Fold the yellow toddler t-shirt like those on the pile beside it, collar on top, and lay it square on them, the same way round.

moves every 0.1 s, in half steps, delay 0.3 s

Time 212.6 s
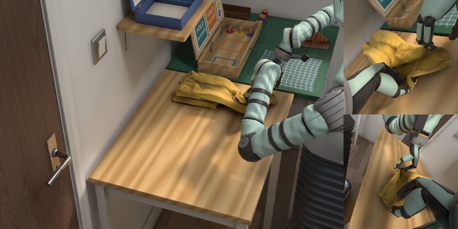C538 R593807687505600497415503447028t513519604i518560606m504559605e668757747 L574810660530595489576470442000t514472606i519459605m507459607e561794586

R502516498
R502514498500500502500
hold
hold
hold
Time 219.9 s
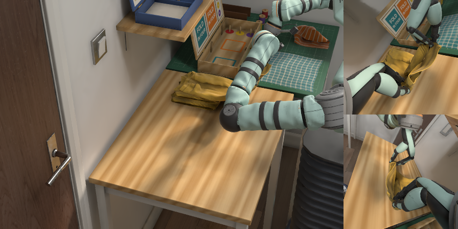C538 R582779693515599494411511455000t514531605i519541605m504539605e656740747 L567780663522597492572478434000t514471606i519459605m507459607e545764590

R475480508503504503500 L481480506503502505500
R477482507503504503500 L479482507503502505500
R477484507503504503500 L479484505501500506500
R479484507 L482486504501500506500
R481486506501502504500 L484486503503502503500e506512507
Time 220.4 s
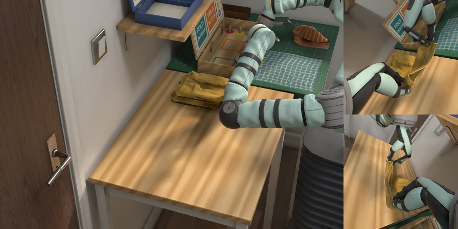C538 R575774695513599495409510459000t514531605i519541605m504539605e651738746 L561775665517598494572483433000t514471606i519458605m507459607e545763591

R484490503501502504500 L486488503503502503500
R486490503503502503500 L488492503
R492492500502502502500 L494492499
L500494498500500502500
L502496498
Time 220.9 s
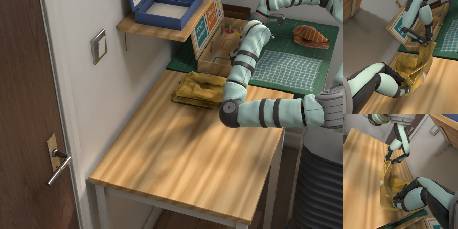C538 R569771698510599496408508461000t514531605i519541605m504539605e648738745 L556772667514599495572487432000t514471606i519458605m507459607e545763592

hold
hold
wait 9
R494496501 L494496499502500502500
R487494505500502502500 L488494501503500503500
R483494506501502504500 L484494503501502504500
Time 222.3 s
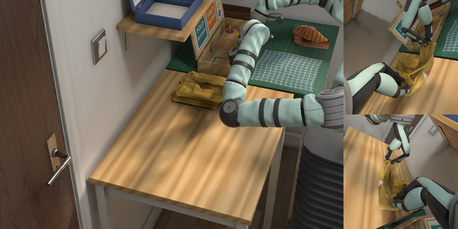C538 R568770698510599496408508462000t514531605i519541605m504539605e648738745 L556772667513599495572487432000t514471606i519458605m507459607e545763592

R481494506503502505500 L482496504501502506500
R479494507503502505500 L479496505504502507500
R477494507504504507500 L477494507504502507500e510522510
R473494508502504508500 L475494508504500507500e513520512
R472494510502502508500 L473496506504500507500e510518508
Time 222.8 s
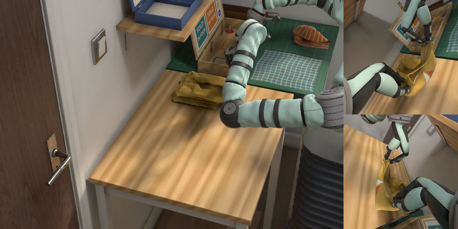C538 R563770700507600498407505463000t514531605i519541605m504539605e645738744 L550771669508600497572492431000t514471606i519458605m507459607e546765593

R470496511504502507500 L473496506504502507500e510516506
R470498511504504507500 L471496508504500509500e508514508
R468496511504504507500 L469496509504500509500e508512507
R468500511504502509500 L469500509504500509500
R466504512504502509500 L467502509504500509500
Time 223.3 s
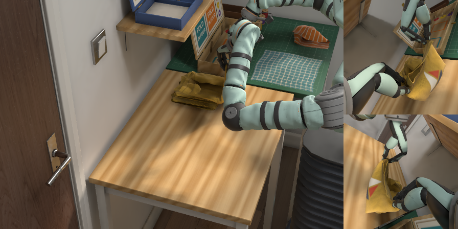C538 R555769703501600499406500465000t514531605i519541605m504538605e641740743 L543771671503600499571498430000t514471606i519458605m507459607e548769595

R466508512504502509500 L467506509504500509500
R466510512504502509500 L467510509505500511500
R464514514505502511500 L467514509505500511500
R464516514505504511500 L467516509504500509500
R466516512502504510500 L467516509504500507500
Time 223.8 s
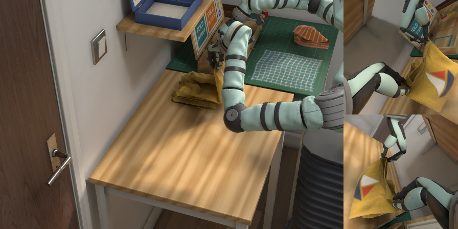C538 R544772708492600503406494468000t514531605i519541605m504538605e636744741 L532773675493600503571507430000t514471606i519458605m507459607e549771595

R468518511502502508500 L469516509504500507500
R468518511503502505500 L469516509502500508500
R468518511503504505500 L471516508501500506500
R470518511501504506500 L473518508503500505500
R469520509501502506500 L473520508503500505500
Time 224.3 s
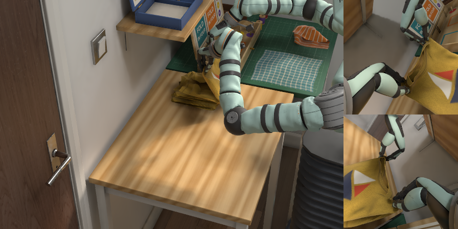C538 R535777712486599505406488469000t514531605i519541605m504538605e632749738 L524778678487599505571513430000t514471606i519458605m507459607e550773594

R472522510501502506500 L473518506503500503500
R474522510 L475518506503500503500
R475520508501502504500 L479518507
R477520507 L481518506
R481520506502504502500 L481518506
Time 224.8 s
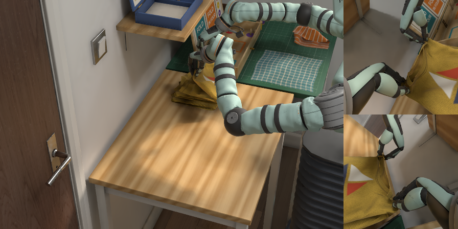C538 R526783715482598506406484471000t514531605i519541605m504538605e626753734 L515784681483598507570517431000t514471606i519458605m507459607e550773594

R482518504 L481518506
R482516504500502500500 L482516504
R484516503 L486514503500500500500
R487514505 L488512503500500498500
R490512502500502498500 L488510503
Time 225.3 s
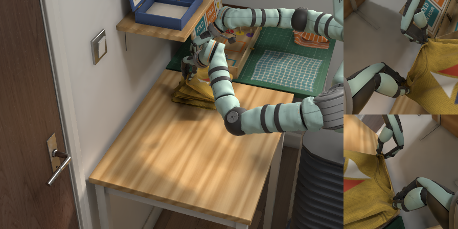C538 R519790717481598507405483473000t514531605i519541605m504538605e622756729 L509790683482598507570517431000t514471606i519458605m507459607e550773595

R492508502 L492508502
R496504499 L496504499
hold
hold
hold
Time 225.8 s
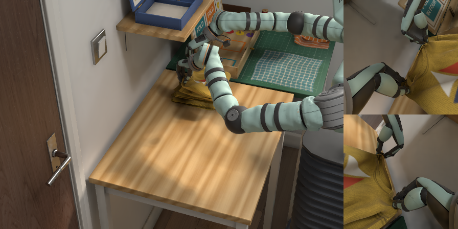C538 R515794719482598506405484474000t514531605i519541605m504538605e619757726 L506794685484598506570516431000t514471606i519458605m507459607e551773596

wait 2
R502498498500502500500 L502500498500500498500
R500502498498504498500 L500504500500498498500
R498504498498506498500 L498504500500496498500
R498506498500508498500 L496506501499494496500
R498506498500510498500 L497508503499494496500
